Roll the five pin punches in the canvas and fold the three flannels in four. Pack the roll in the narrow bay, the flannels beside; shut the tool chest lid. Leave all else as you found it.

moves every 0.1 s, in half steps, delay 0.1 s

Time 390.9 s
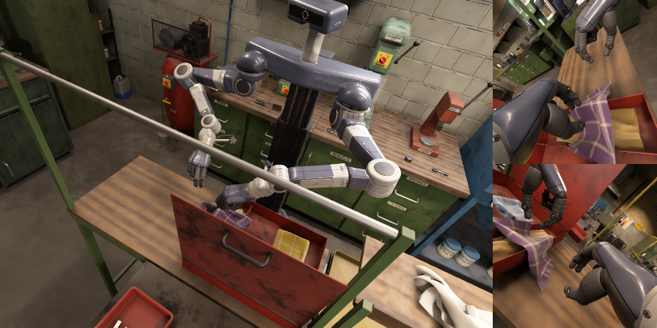C541 R484690427494593464486464408033t515523624i524571625m506571625r490540566l478540559e453633537 L511689398488599500598512485025t515473624i524434626m506433625r490460566l478461559e619626387

R494480498506496498500t500498500i500501500m500501500 L470508501500532490500e446524502
R492480496504498498500 L470508501500532490500e442520504
R492480496504498500500i500501500m500501500 L472508499498530492500e442518506
R496484498504496500500 L478506501498524494500
R498488500 L486502501500518496500
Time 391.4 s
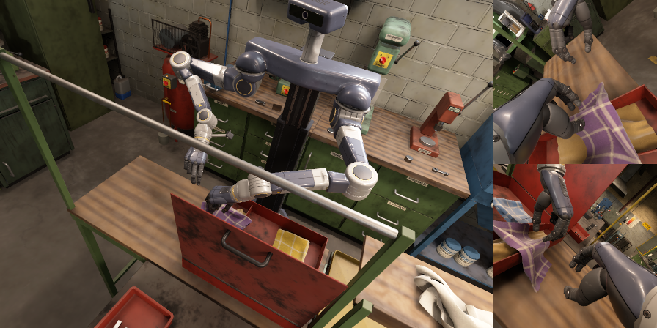C541 R482685426497595469488469406036t514521624i524572625m506572625r490540566l478540559e450620532 L503692398496600502591504459024t515472624i524434626m506434625r490460566l478461559e604631388

L494502500500510498500
hold
hold
R502498500
hold
hold
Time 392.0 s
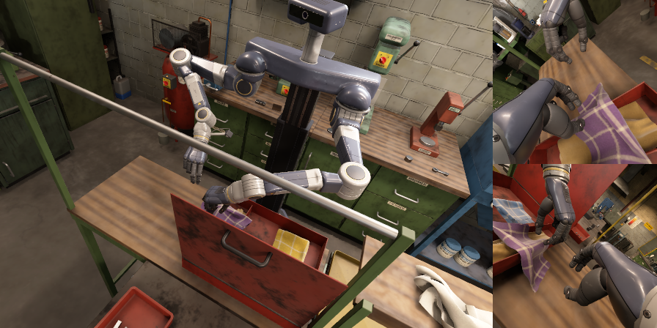C541 R481684426497595469488469406036t514521624i524572625m506573625r490540566l478540559e450619532 L502692398497600502589503455024t515472624i524434626m506434625r490460566l478461559e602632388

hold
L504506502i500501500m500501500
L504516504t500499500
L504528504t501495499i500503499m500502499r500500499
L504532502t500499500i500501500m500501500r500501500
L502530502r500501500
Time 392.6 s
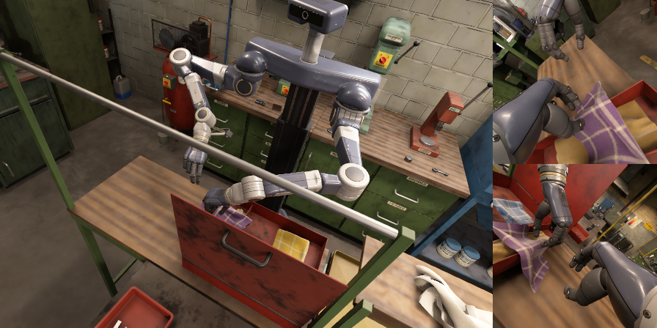C541 R481684426497595469488469406036t514521624i524572625m506573625r490540566l478540559e450619532 L502698398497600502589503455019t515470624i524436625m506435625r490460566l478461559e602635389

L502524504t500501500r500500501
L502520502r500499500e496506502
L502518500
L502514500
L504510502
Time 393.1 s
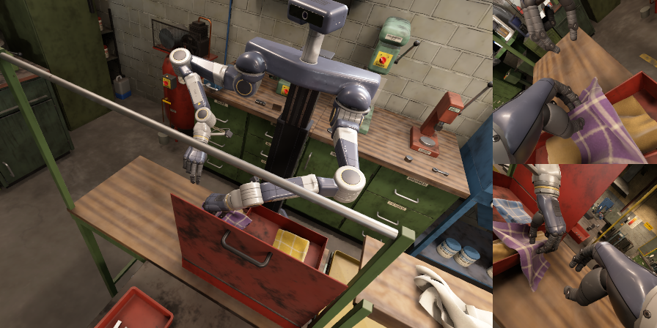C541 R481684426497595469488469406036t514521624i524572625m506573625r490540566l478540559e450619532 L502704398497600502589503455020t515471624i524435626m506435625r490460566l478461559e601638390

hold
hold
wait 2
Lt500496501i500505500m500505500
hold
Lt500496500i500506500m500505500
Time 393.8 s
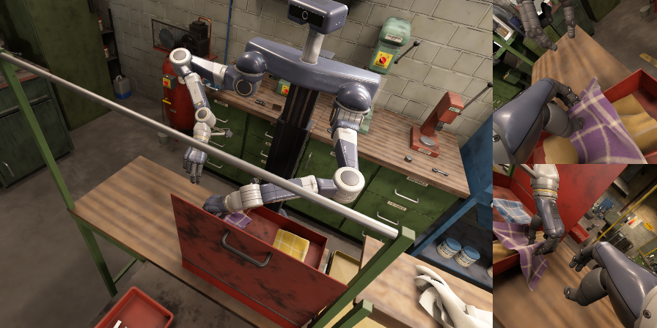C541 R481684426497595469488469406036t514521624i524572625m506573625r490540566l478540559e450619532 L502704398497600502589503455014t515468625i524439626m506439625r490460566l478461559e601639390

Lt500494500i500506500m500505500
Lt500494500i500507500m500505500
Li500507499m500506499
Lt500493499i499509499m500507499
Lt500493499i499505499m500507499
